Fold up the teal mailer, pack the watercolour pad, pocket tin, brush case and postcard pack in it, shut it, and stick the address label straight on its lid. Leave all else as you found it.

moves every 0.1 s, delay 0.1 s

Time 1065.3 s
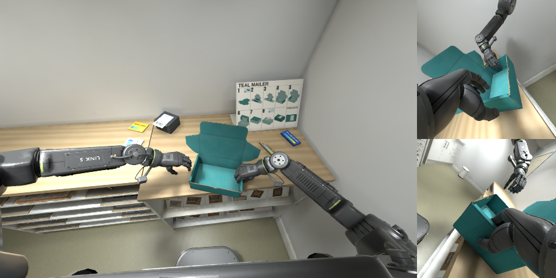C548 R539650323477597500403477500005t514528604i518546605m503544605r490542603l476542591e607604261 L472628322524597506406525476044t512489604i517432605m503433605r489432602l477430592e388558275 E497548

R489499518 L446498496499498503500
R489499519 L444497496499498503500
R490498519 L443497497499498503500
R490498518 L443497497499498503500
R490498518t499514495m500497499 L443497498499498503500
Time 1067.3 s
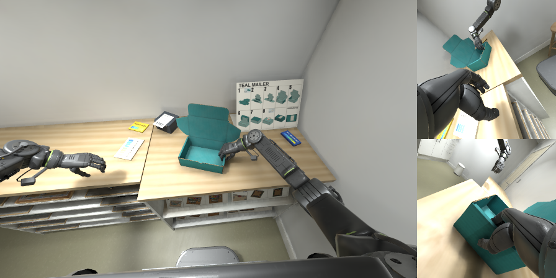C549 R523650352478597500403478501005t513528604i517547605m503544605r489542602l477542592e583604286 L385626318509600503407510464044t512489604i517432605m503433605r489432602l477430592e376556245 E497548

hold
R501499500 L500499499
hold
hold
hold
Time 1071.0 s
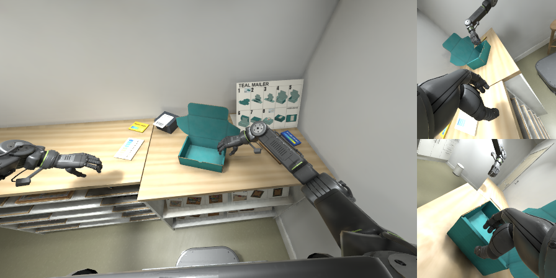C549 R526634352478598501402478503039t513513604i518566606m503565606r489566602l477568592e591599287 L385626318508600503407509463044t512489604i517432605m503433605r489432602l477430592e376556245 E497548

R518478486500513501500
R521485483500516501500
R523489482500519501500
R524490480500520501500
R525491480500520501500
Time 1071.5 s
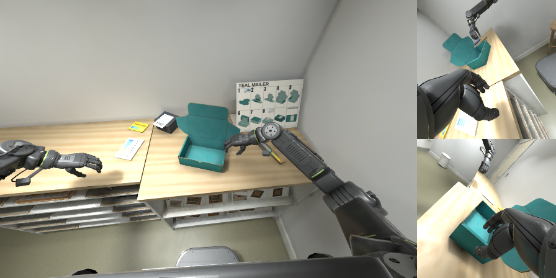C548 R533629346479597506405478523039t513513604i518566606m503565606r489566602l477568592e604597277 L385626318508600503407509463044t512489604i517432605m503433605r489432602l477430592e376556245 E497548

R524491481500520501500
R524491481500520501500
R523490481500520501500
R523490481500520501500
R523490482500520501500
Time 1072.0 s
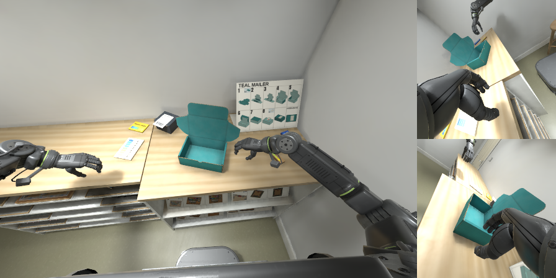C548 R544625339481597513418477552039t513513604i518566606m503565606r489566602l477568592e616593264 L385626318508600503407509463044t512489604i517432605m503433605r489432602l477430592e376556245 E497548

R523490482500520501500
R523490482501520501500e519484470
R523490481501520501500
R523490481501520501500
R523490481500520501500
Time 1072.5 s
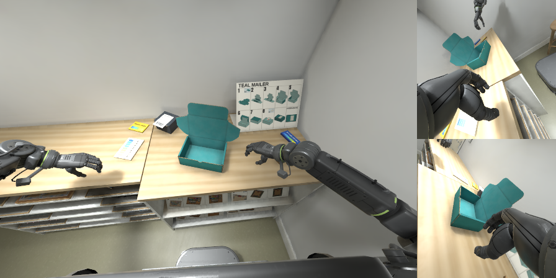C548 R552621333483597519434475571039t513513604i518566606m503565606r489566602l477568592e624585252 L385626319508600503407509463044t512489604i517432605m503433605r489432602l477430592e376556246 E497548

R523489481500520501500
R524489482500520500500
R524489482500520500500
R522491483500519500500
R518492485500516500500
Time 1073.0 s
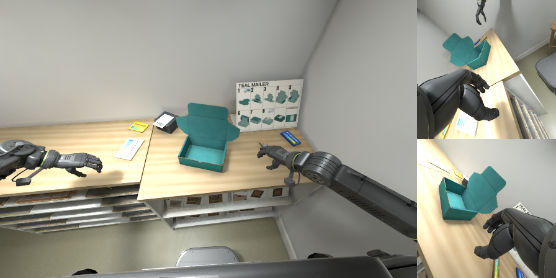C548 R562617326488597523456474586039t513513604i518566606m503565606r489566602l477568592e628579241 L385626319508600503407509463044t512489604i517432605m503433605r489432602l477430592e376556246 E497548

R513495488500512500500
R508497493
hold
hold
hold
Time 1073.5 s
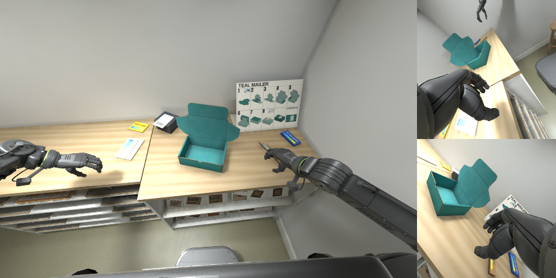C548 R565616323491597524465474590039t513513604i518566606m503565606r489566602l477568592e627581236 L385626319508600503407509463044t512489604i517432605m503433605r489432602l477430592e376556246 E497548

hold
hold
B500506494
B501516484
B502528472
B503539462
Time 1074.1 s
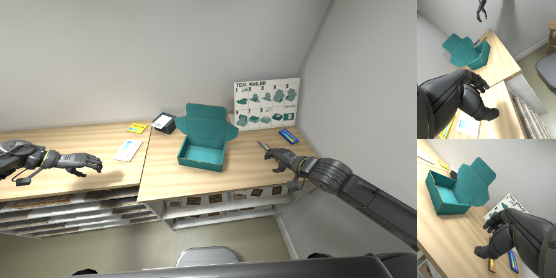C548 R564616324490597524465474590039t513513604i518566606m503565606r489566602l477568592e625581236 L384626319507600503407508463044t512489604i517432605m503433605r489432602l477430592e374556246 E497548

R495498499 B504547453
B504553447
B505557443
B505559441
B505558441
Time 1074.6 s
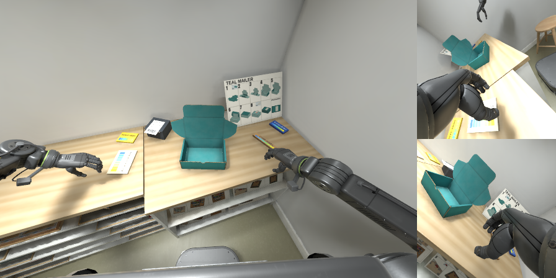C548 R565616324491597524465474590039t513513604i518566606m503565606r489566602l477568592e627581236 L385626319508600503407509463044t512489604i517432605m503433605r489432602l477430592e376556246 E497548

B505555445
B505549451
B503541459
B502531468
L504497499 B501521479
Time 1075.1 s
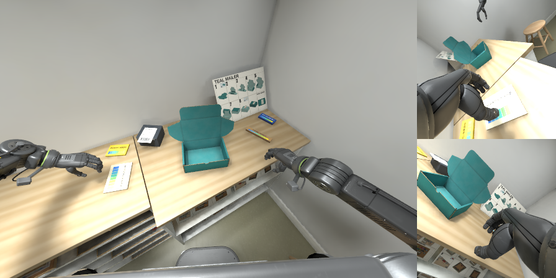C548 R566616323491597524465474590039t513513604i518566606m503565606r489566602l477568592e629580235 L385627319508600503407509463044t512489604i517432605m503433605r489432602l477430592e378556246 E497548

B501509491
hold
hold
hold
hold
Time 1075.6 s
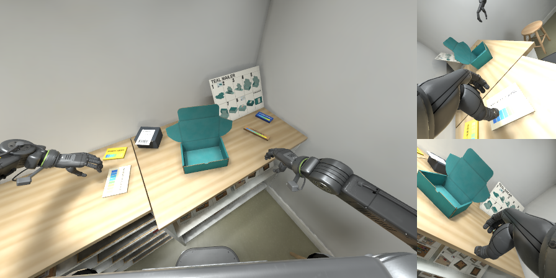C548 R565616323491597524465474590039t513513604i518566606m503565606r489566602l477568592e627581235 L384626319508600503407508463044t512489604i517432605m503433605r489432602l477430592e375556246 E497548

hold
hold
hold
hold
hold
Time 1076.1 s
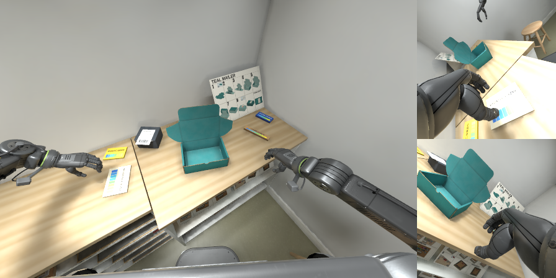C548 R565616323491597524465474590039t513513604i518566606m503565606r489566602l477568592e627581236 L385626319508600503407509463044t512489604i517432605m503433605r489432602l477430592e376556246 E497548

Lt500504500i500495499m500498500
Lt500518499i500481496m500487499r500494500l500498500
Lt498531494i500469492m500473495r500480498l499488496
Lt500534489i500468489m500466491r500469493l498476489
Lt500527486i500475487m500471488r501469489l498471483
